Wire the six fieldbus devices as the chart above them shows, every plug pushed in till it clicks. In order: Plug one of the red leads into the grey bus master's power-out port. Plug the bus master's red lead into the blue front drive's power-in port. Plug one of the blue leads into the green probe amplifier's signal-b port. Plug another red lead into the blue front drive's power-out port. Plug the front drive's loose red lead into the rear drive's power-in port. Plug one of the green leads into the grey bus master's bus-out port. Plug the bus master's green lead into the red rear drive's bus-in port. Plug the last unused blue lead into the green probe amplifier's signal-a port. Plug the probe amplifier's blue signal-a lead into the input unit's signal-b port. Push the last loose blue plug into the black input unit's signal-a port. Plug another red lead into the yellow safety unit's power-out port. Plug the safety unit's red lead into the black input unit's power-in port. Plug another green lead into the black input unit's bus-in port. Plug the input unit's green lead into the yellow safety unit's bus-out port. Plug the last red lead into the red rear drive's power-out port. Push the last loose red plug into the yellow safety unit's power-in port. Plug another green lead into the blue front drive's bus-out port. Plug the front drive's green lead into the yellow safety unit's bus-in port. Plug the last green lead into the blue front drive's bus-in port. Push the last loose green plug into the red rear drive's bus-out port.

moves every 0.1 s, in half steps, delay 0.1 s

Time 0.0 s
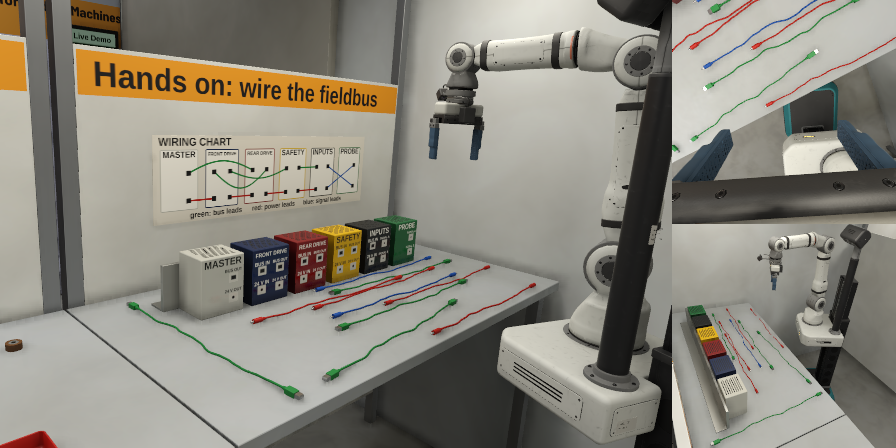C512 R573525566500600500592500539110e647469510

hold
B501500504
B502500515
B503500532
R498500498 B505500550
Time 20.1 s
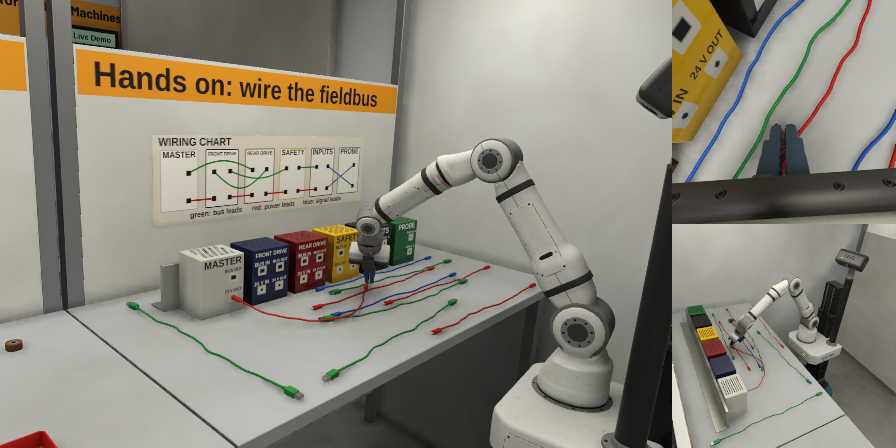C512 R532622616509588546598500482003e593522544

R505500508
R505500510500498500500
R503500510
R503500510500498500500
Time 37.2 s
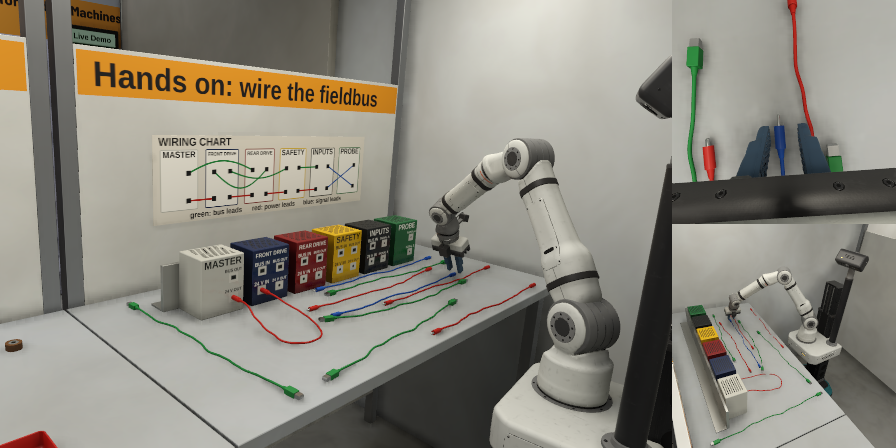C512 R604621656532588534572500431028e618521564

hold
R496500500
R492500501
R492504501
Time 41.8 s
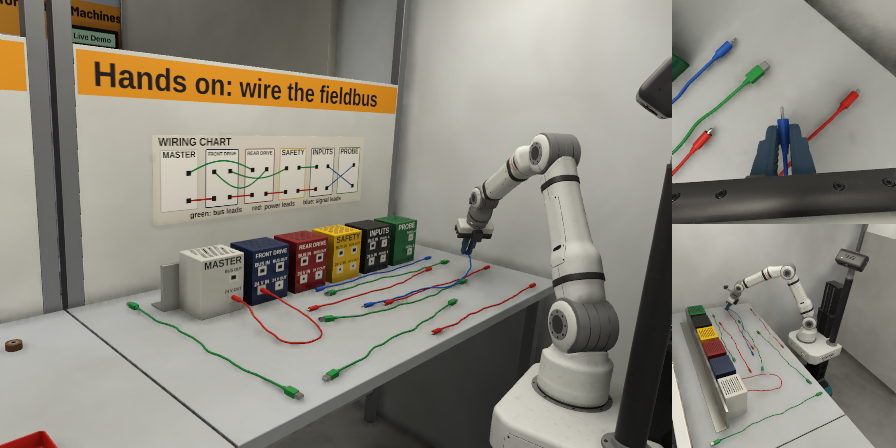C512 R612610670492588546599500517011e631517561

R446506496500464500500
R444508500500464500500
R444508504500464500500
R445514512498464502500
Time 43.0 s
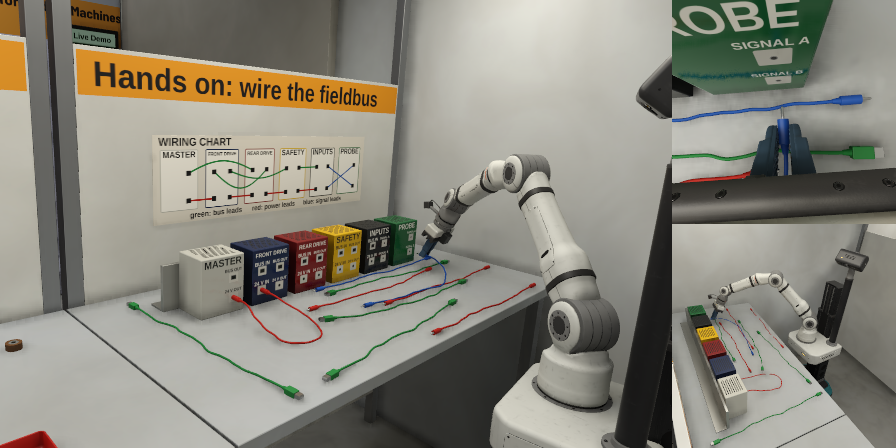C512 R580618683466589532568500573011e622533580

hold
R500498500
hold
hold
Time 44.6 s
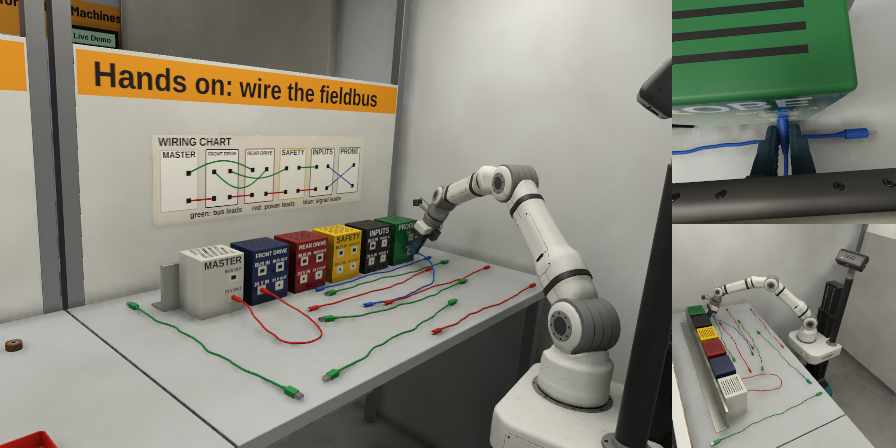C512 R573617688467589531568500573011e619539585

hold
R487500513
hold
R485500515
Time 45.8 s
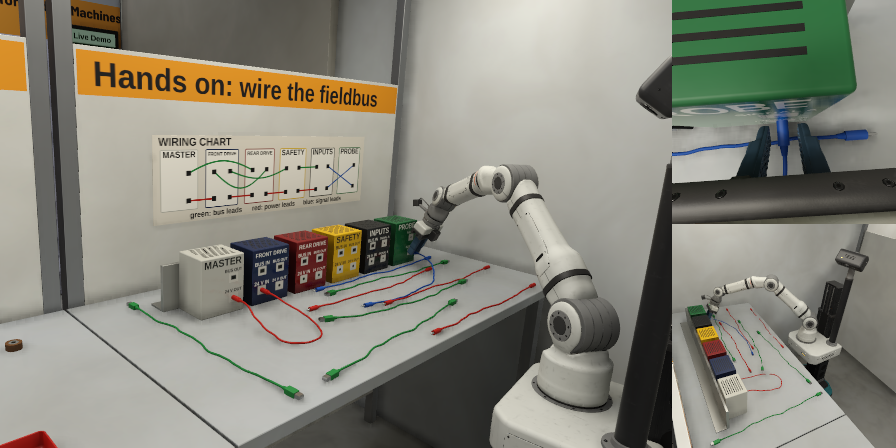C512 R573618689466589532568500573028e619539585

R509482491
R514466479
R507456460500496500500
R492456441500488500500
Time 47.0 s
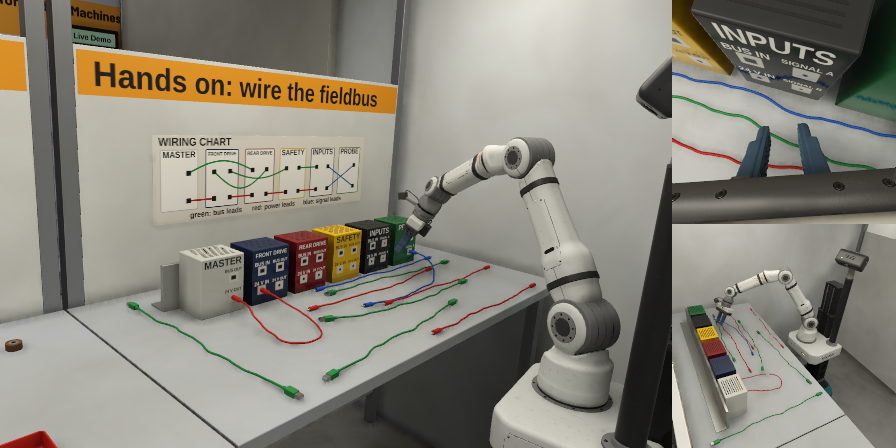C512 R552607647456589515532500595028e616520561

R438500413500464502500
R438500415500464502500
R438500415498464500500
R440500417498462500500
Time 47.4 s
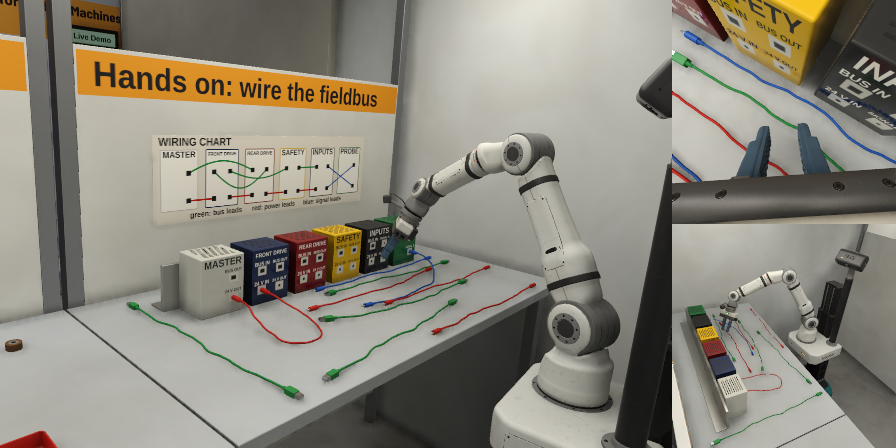C512 R539607628453588503505500600028e612518555

R440500417500462500500
R440500417500464500500
R438500415498464500500
R440500415498464500500
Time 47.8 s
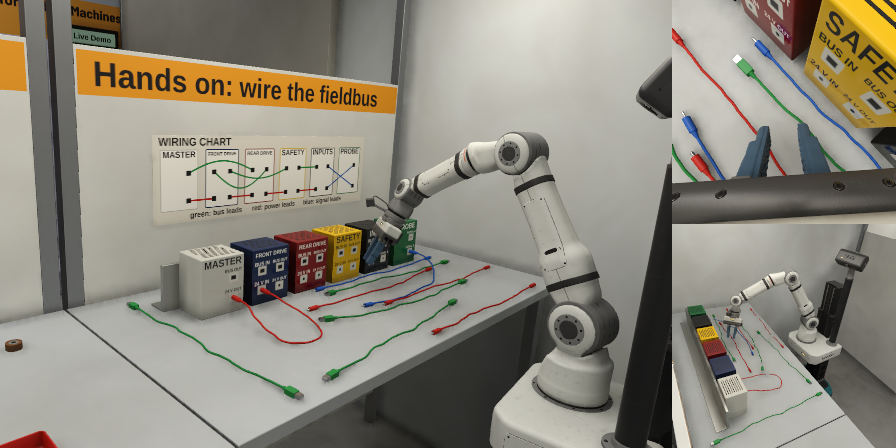C512 R525607609455589490477500597028e607518551

R438500415500464500500
R438500413500466502500
R438502415498466502500
R438502415498468500500
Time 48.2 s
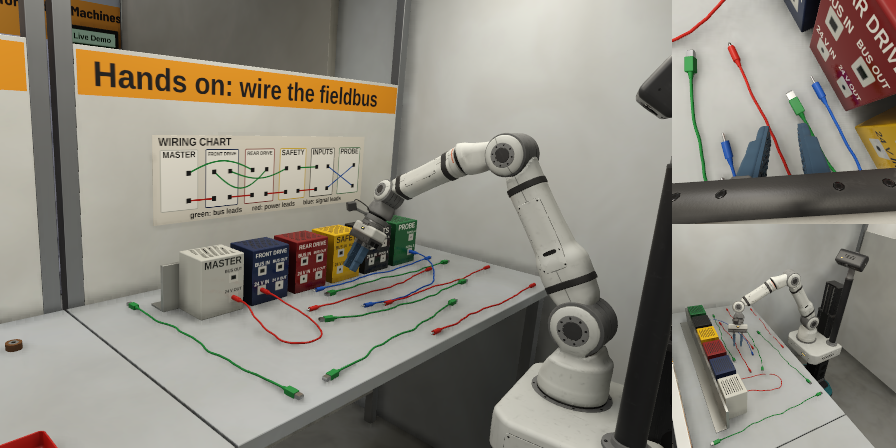C512 R512607591459588478452500588028e600519547

R438506415500470500500
R442508417500472502500
R447520426500476500500
R454530438500480500500
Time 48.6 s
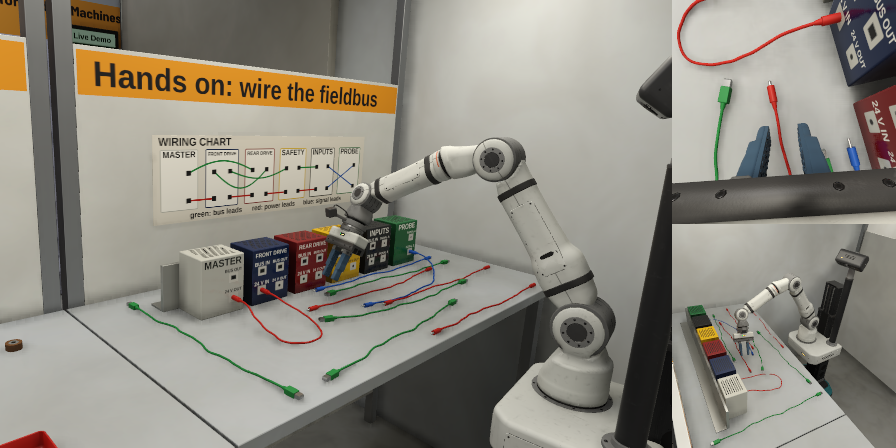C512 R499610573465589470435500576028e592522544

R465540453498484500500
R476544468498488502500
R487542483500492502500
R495534492
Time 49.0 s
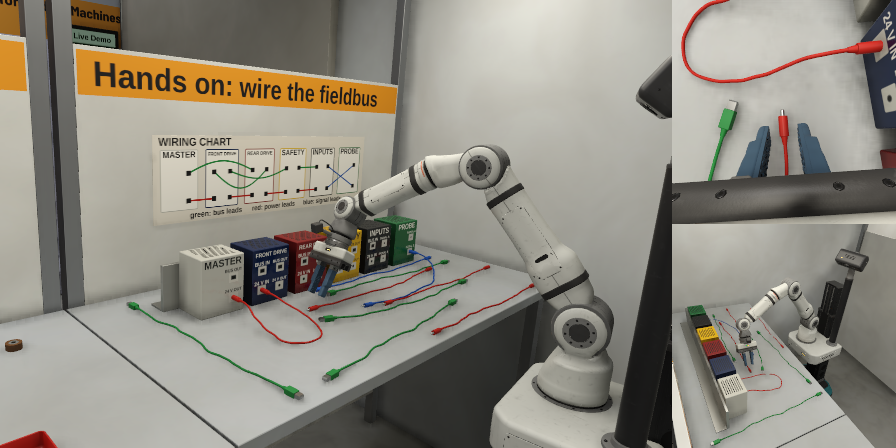C512 R494619565468588466428500569028e585526544

R500518496
hold
hold
R500500502
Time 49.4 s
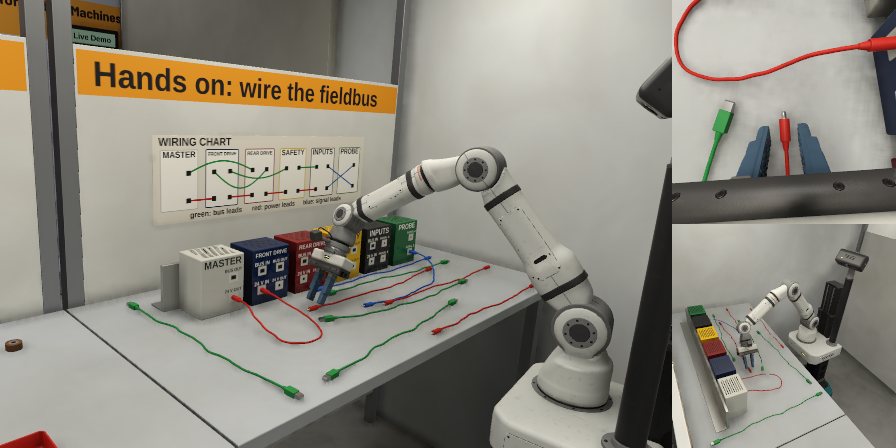C512 R494621565467588466428500569028e585527544

hold
R498502498
R498506496
R498508496
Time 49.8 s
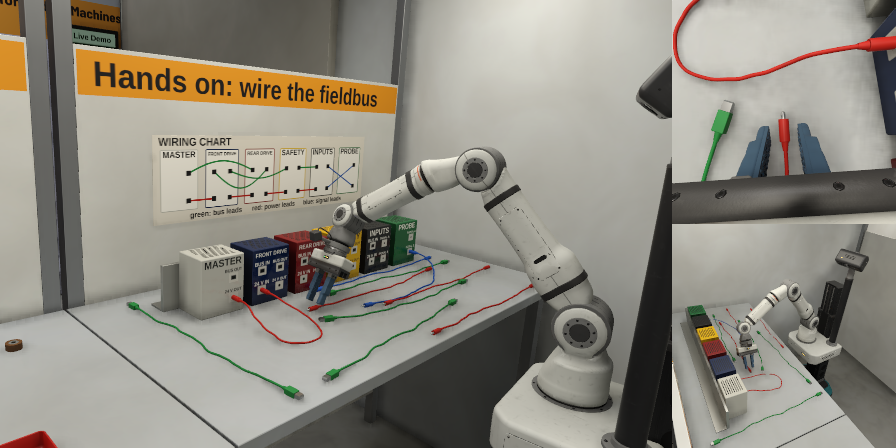C512 R493622564467588466428500569028e584527544

R498508498
R498508500500502500500
R500510500
R500510500
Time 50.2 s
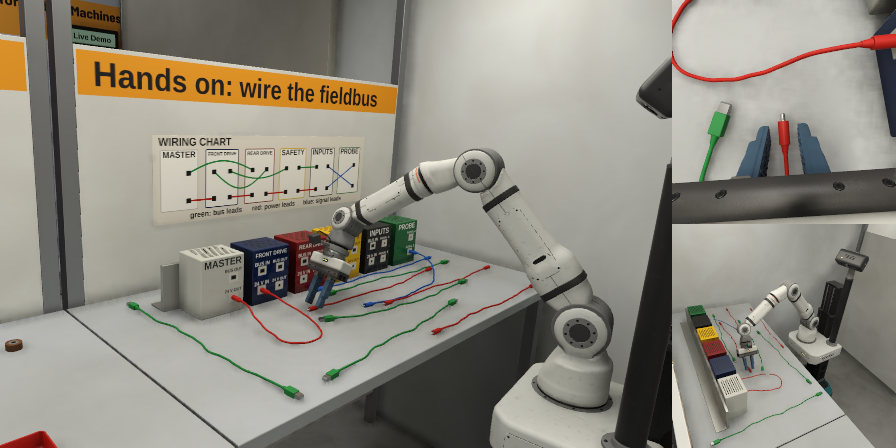C512 R493624564467588466428500570028e583528544

R500508500
R500508500
R500506500
R500506500
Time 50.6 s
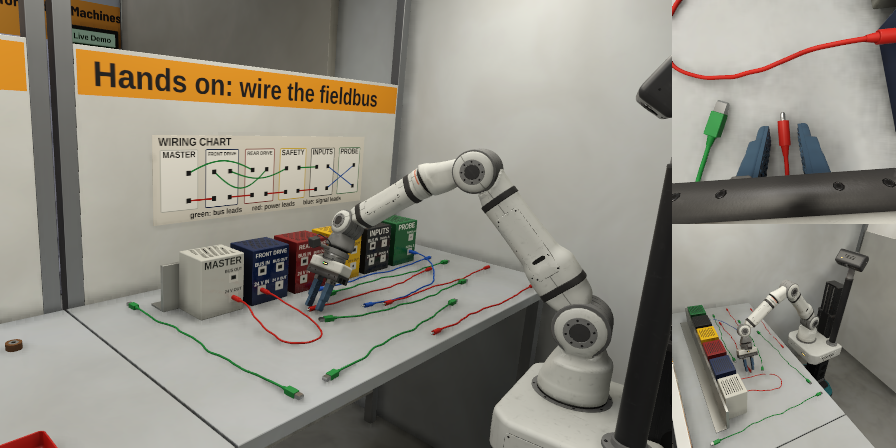C512 R493626564467588466428500570028e583528544

R500506500
R500500500
hold
hold
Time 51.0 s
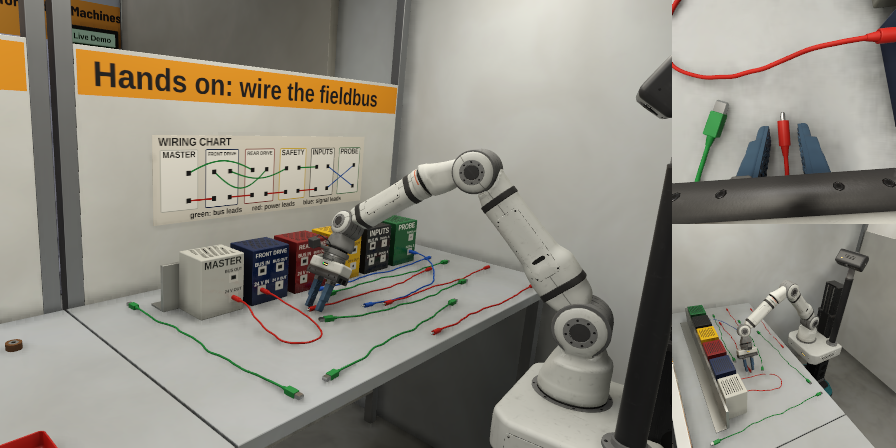C512 R493626564467588466428500570028e583528544

hold
hold
hold
R500500500500500500472
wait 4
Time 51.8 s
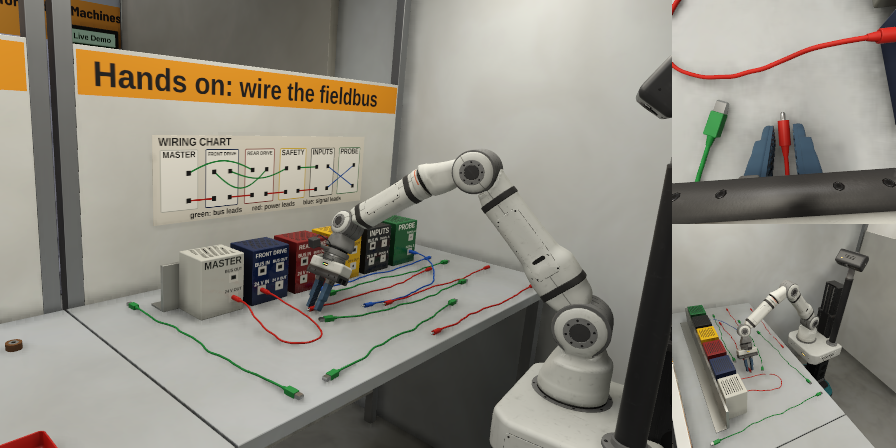C512 R493626564467588466428500570012e583528544

hold
hold
hold
R500480500
R500460500500502500500
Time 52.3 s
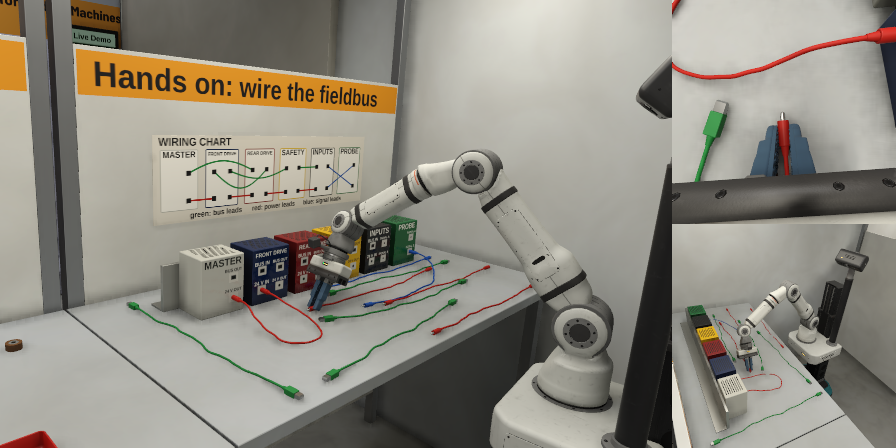C512 R493624564467588466428500570010e583528544

R500452500500512500500
R500458498500522500500
R500466498500530500500
R498470500500534500500
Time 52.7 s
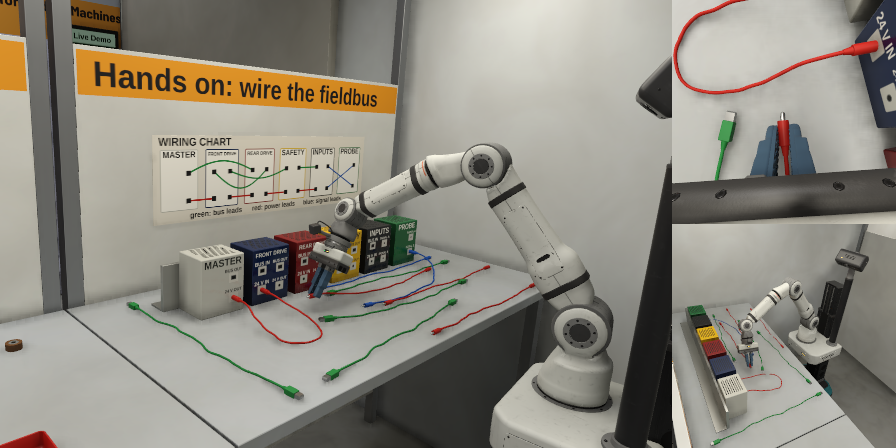C512 R493615564462588472440500580010e588523541

R498476500500536500500
R498476500500536500500
R498478498500534500500
R494482500500534500500
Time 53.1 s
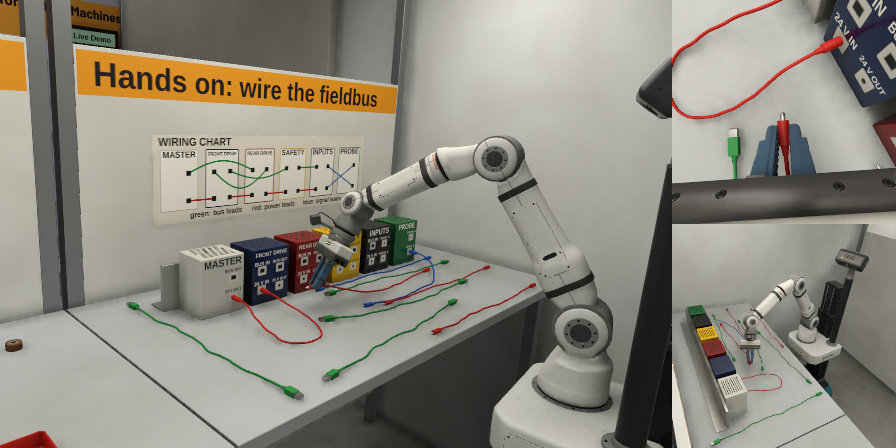C512 R492610564456588483463500593010e593519536

R490492499500536500500
R488502499500536500500
R486508501500536500500
R486510503500536500500
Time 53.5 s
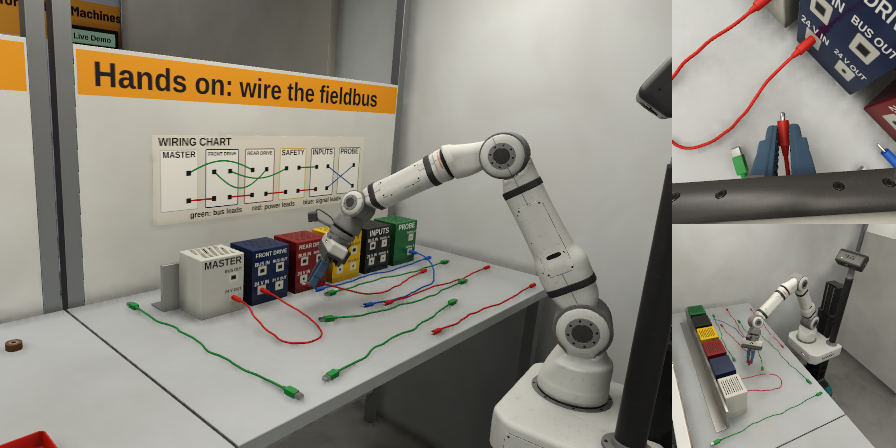C512 R490610564454588495490500599010e593518533

R486512503500536502500
R486512505500536502500
R487510507500534500500
R487510509500534500500
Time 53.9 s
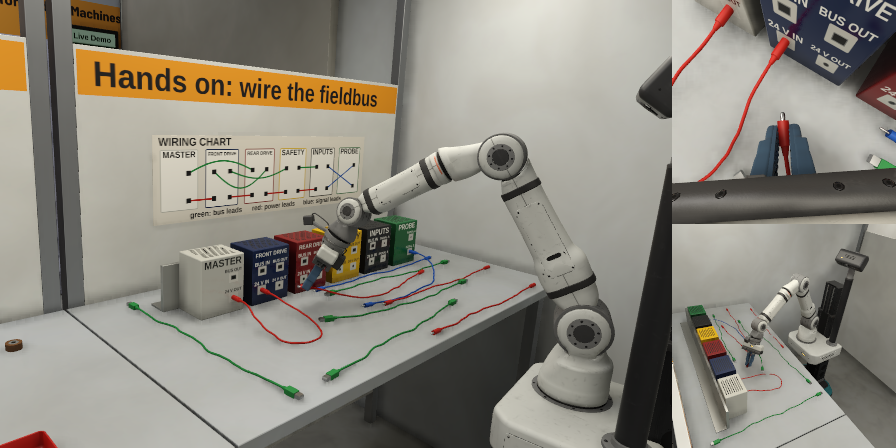C512 R487613565453588508517500599010e591518531

R485510509500536500500
R485508511500536500500
R485508513500536500500
R485510513500536500500
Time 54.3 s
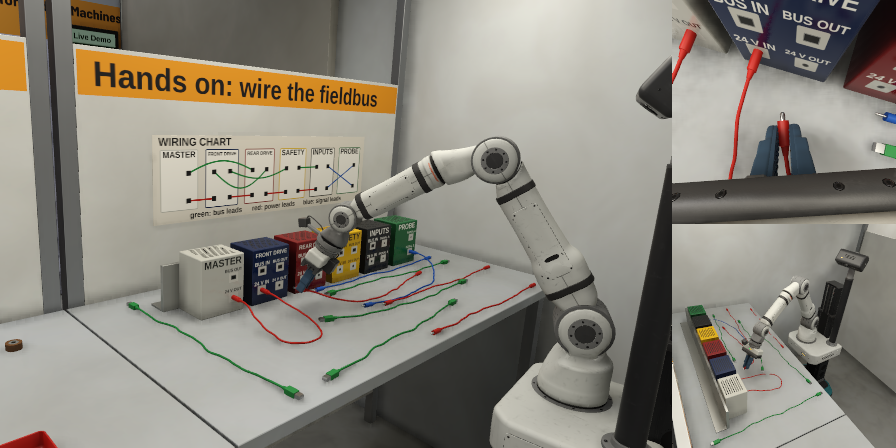C512 R483615568457588520542500591010e587521530

R483510515500538500500
R483508517500536500500
R481508519500530500500
R476508522500522500500
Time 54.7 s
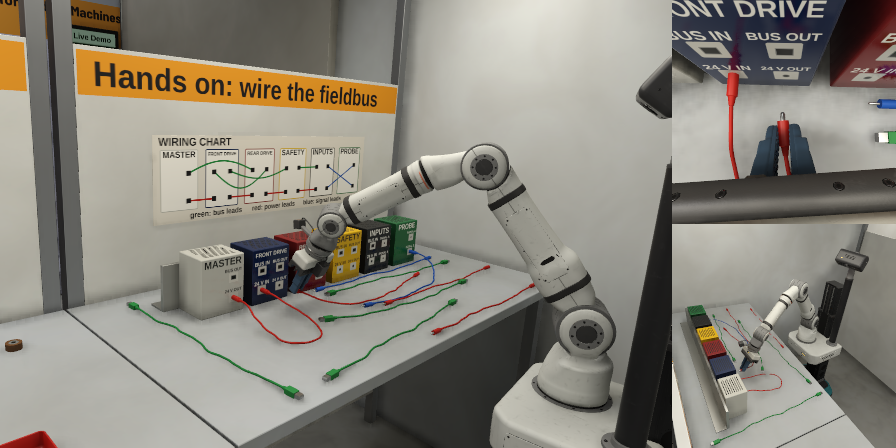C512 R479617571464588530564500577010e581525530

R476504524500512500500
R481502519
R491500509
hold
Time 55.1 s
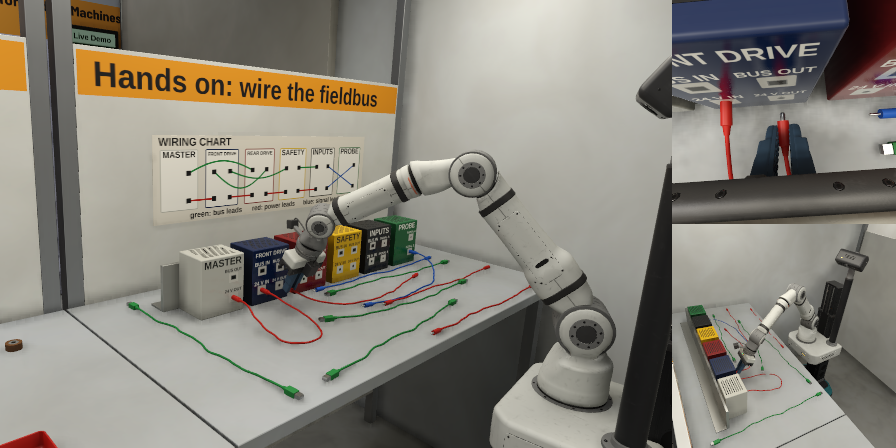C512 R475618575466589532568500573010e577529532

R500498500
hold
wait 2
R500500502
R494500506
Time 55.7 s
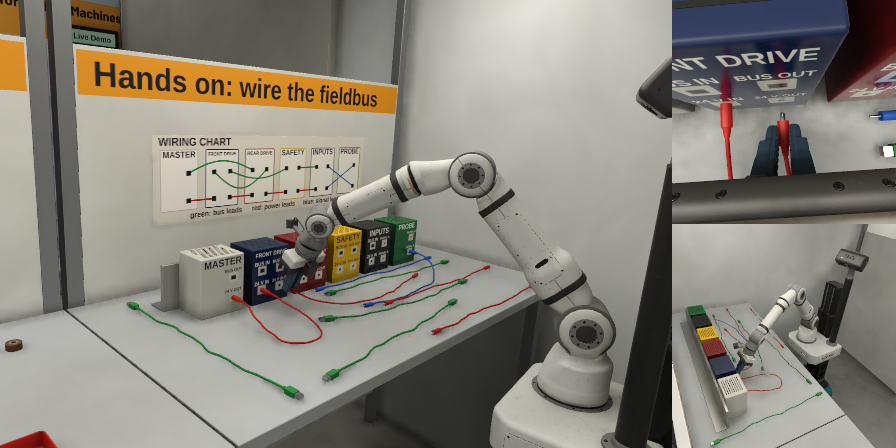C512 R475618575466588532568500573010e577529532

R489500509
R487500511
R485500513
R485500515
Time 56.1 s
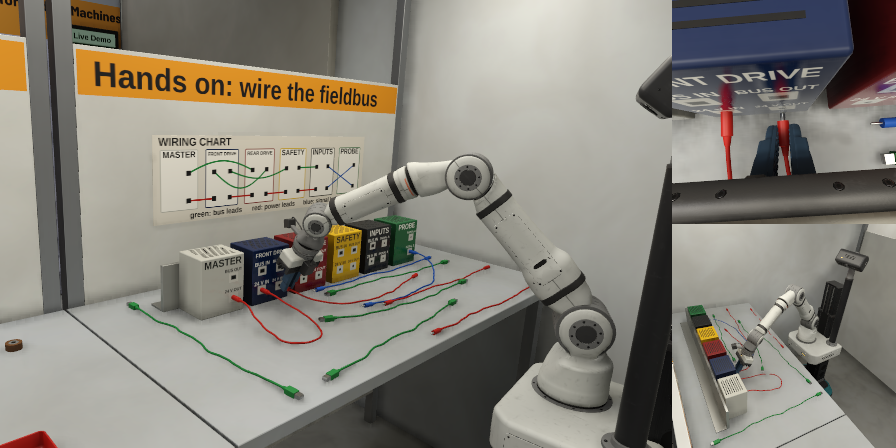C512 R473618577466589532568500573010e575531533

R483498515
R485498515502500502500
R487500513
R491500509
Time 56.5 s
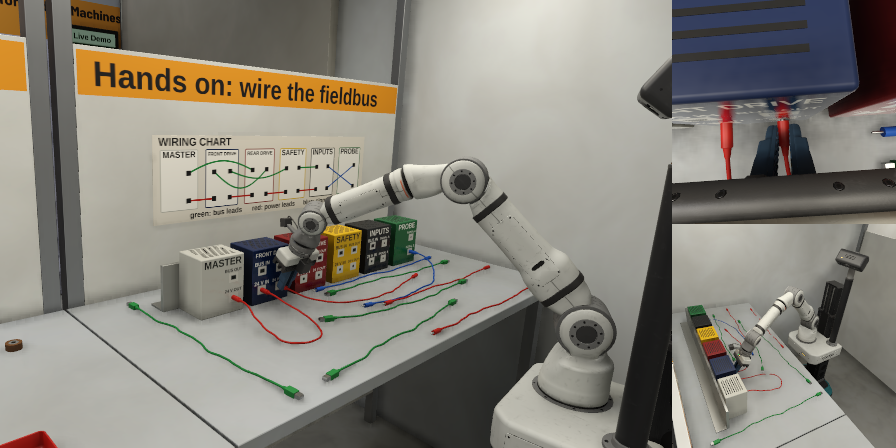C512 R471618579467589531568500573010e573533534

R489500511
R487500511
R485500513
hold
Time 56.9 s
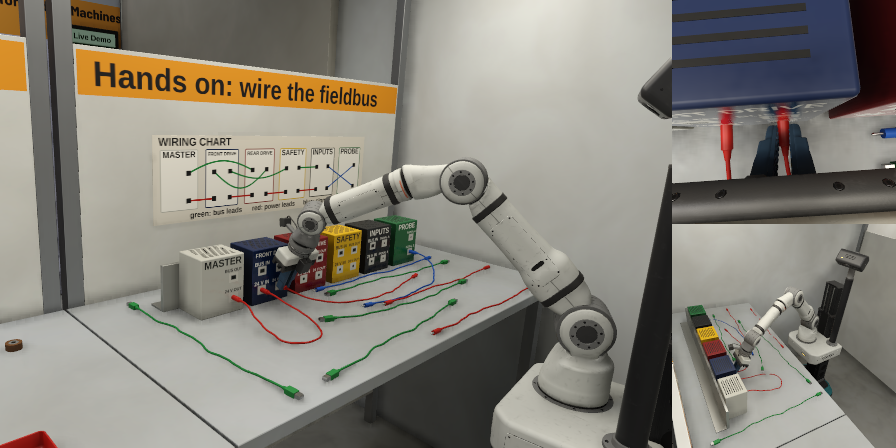C512 R471618579467589531568500573010e572533534

R485500515
hold
hold
R498502502502500502500
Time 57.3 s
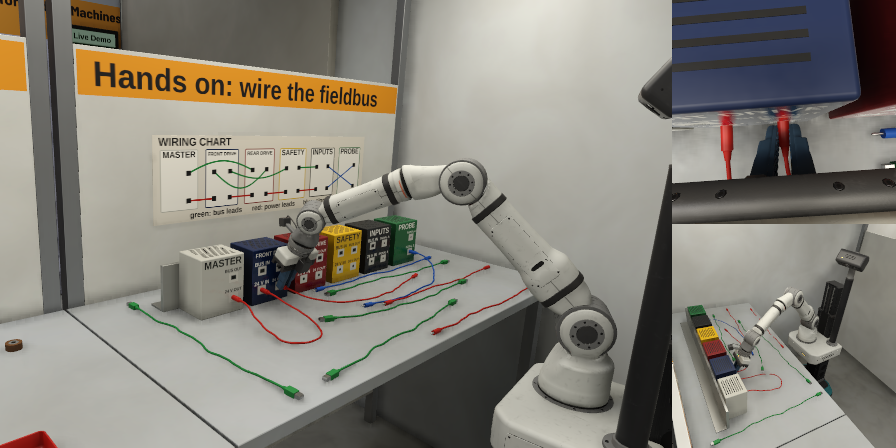C512 R471618579468590531568500573010e572533534

R498500502504500504517
hold
hold
hold
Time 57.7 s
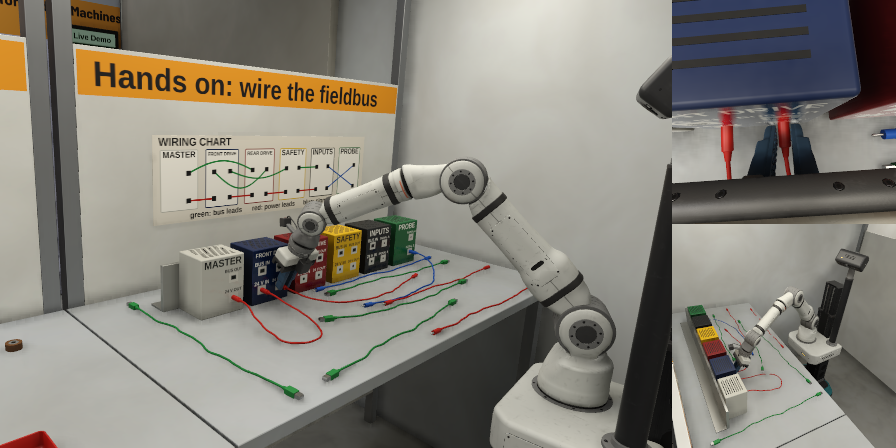C512 R470618579466589532568500573023e573533534

R502496498
R509482491
R521466488
R541456493500504500500
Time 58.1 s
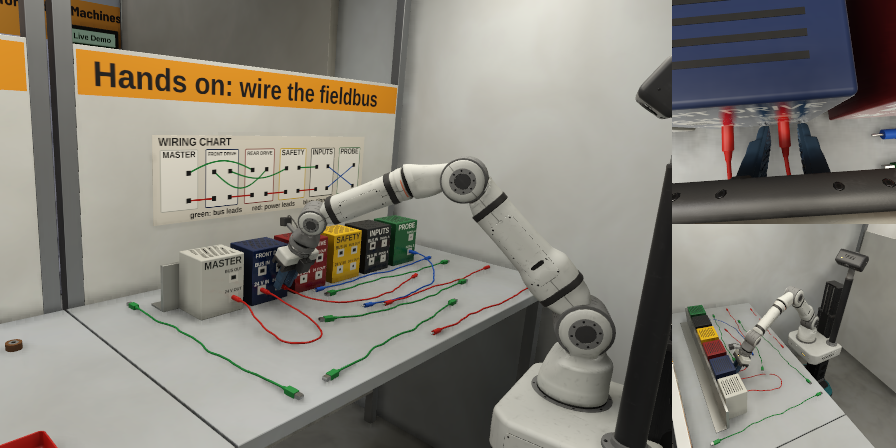C512 R472615578466588532568500573027e576530533

R558456508500512502500
R574468530500520500500
R585480548500524500500
R586492559500528500500
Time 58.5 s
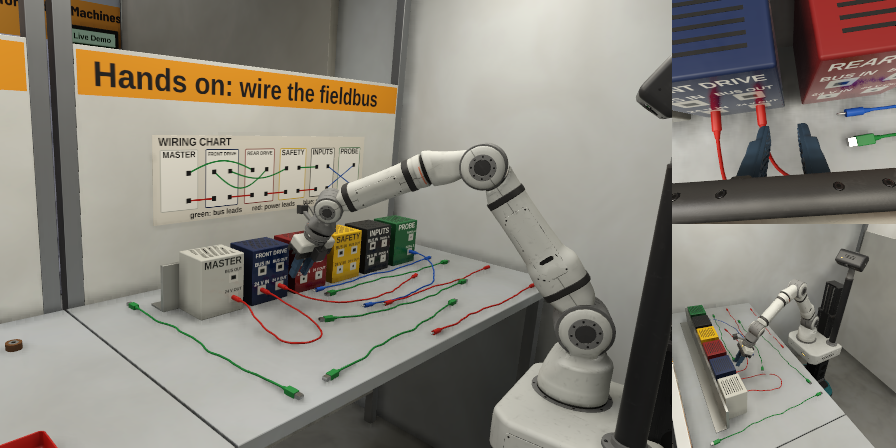C512 R486607582469588536576500565027e587521532

R586498563500532500500
R583500564500534498500
R583500564500536498500
R582500562500536500500
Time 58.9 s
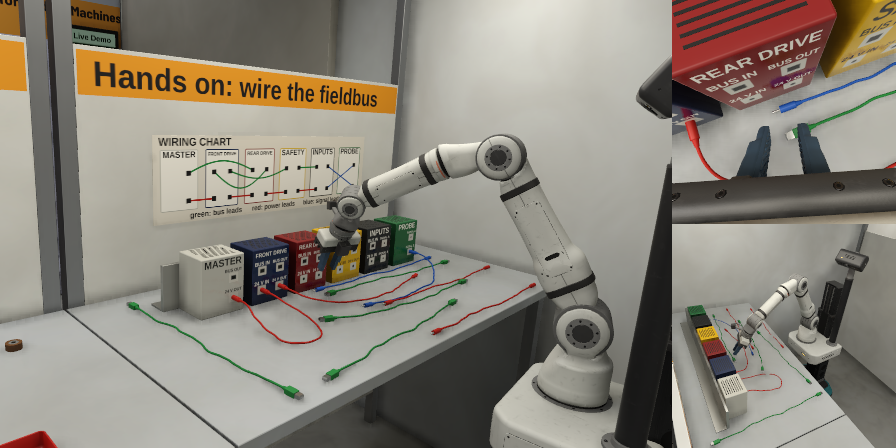C512 R504607596479588542589500545027e594518535

R582500560500536500500
R580500560500536498500
R578502558500536498500
R576502558500536500500
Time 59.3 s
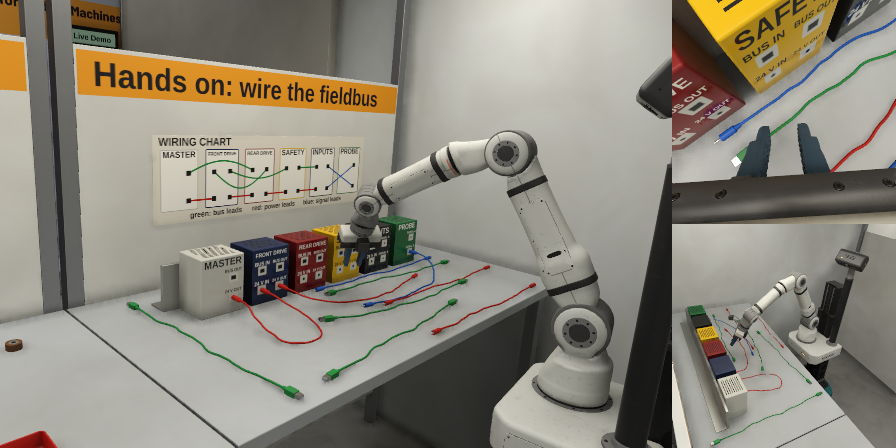C512 R522607609491588546598500519027e599516538

R578500560500536500500
R580500560500536500500
R580500560500536500500
R582500562500536498500
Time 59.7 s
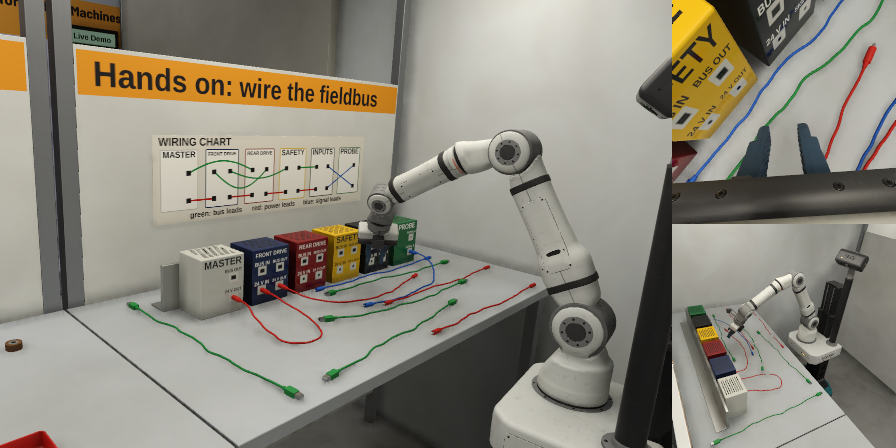C512 R539607623503589546600501492027e603516543

R581502564500536498500
R582506562502534500500
R582512560502530500500
R574520554500526498500
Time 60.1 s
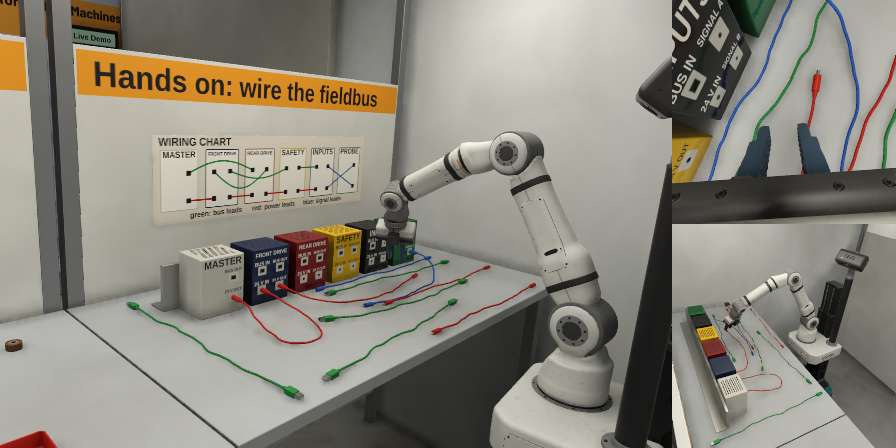C512 R557608636515588544594501466027e606518550

R563530547500522498500
R545538535500518500500
R532540524500514500500
R517540513500508500500
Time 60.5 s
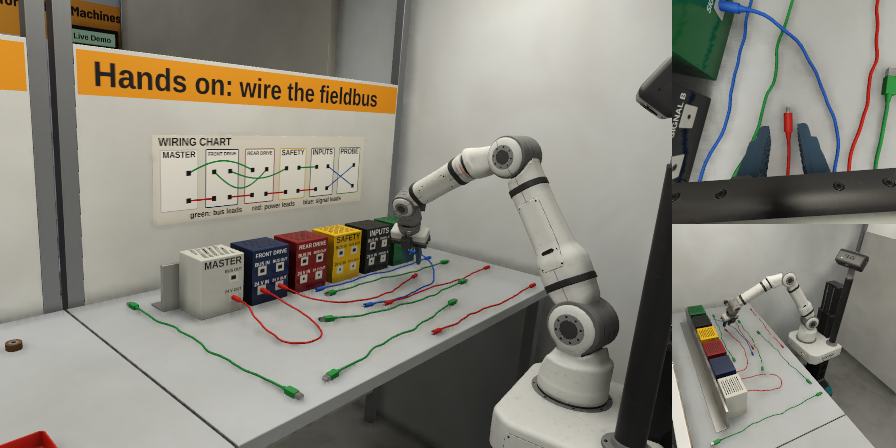C512 R569615646522589541588500452027e606521557

R508534507502504500500
R502520502
hold
R500498498
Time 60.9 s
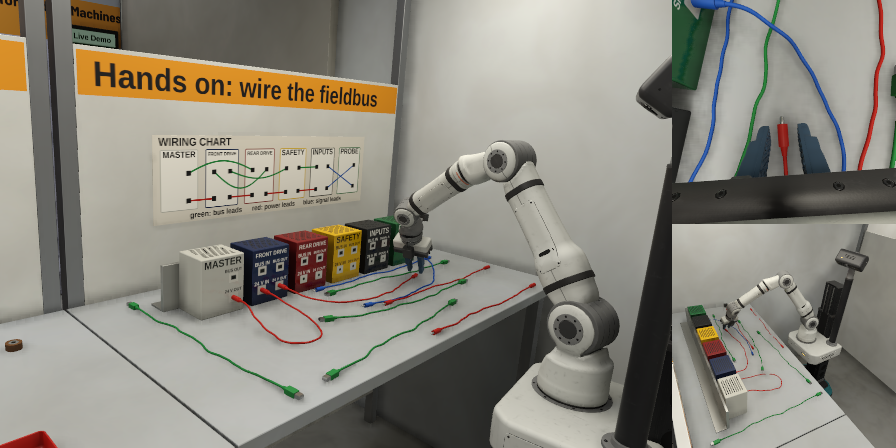C512 R571622647524588541586500449027e605523559

hold
hold
R500500500
R498502500
R496504498
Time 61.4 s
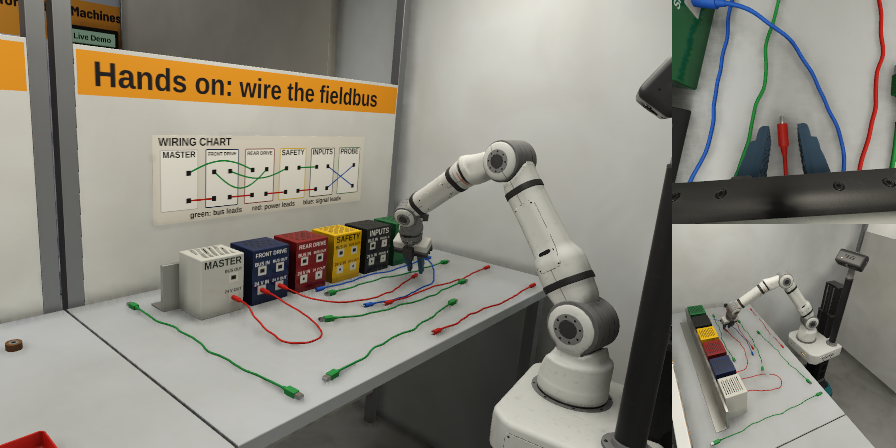C512 R571621647524588541586500449027e605523559

R496506498
R498508498
R498510500
R498510500
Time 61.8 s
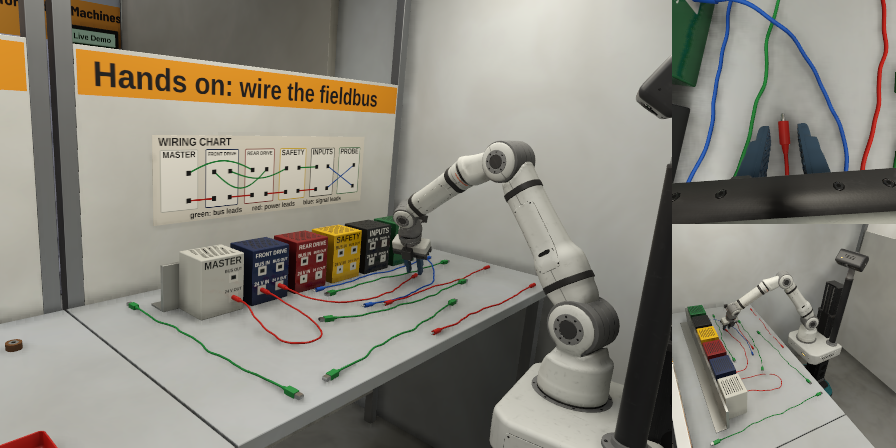C512 R570623647524588541586500449027e604523560

R500510500
R500510500
R500508500
R500506500
